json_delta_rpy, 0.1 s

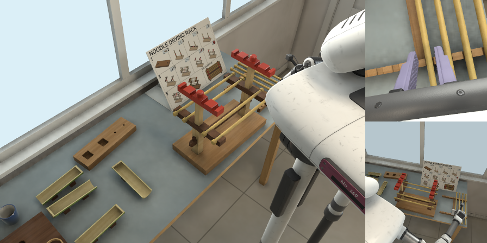R 716 -370 72, 54 19 -82, 33 -95 -1, 26. Base. Camera -159 610 1100, 61 -32 -72, -47 -88 0

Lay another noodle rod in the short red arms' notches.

{"arm": {"position": {"x": 9.0, "y": 3.5, "z": -9.1}}}
